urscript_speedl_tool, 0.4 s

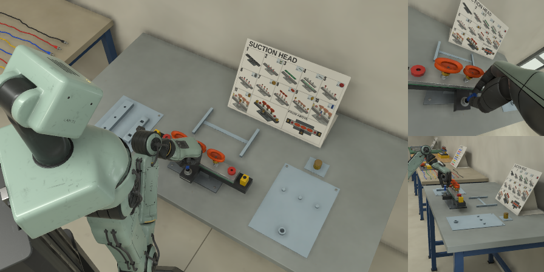R -101 1185 745, 0 100 0, 88 0 47, 0, tips 19 43 149, 21 71 150, 8 54 76, -14 52 68. Base. Camera 1326, -3 81 59, 100 4 0

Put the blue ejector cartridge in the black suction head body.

speedl(in_tool([0.000, -0.003, 0.051, -0.09, 0.00, 0.00]), a=5)
rq_move(255)
set_thumb([0.000, 0.000, 0.000])
set_index([0.000, 0.000, 0.000])
set_middle([0.000, 0.000, 0.000])
set_ring([0.000, 0.000, 0.000])
set_base([0.000, 0.000, 0.000])
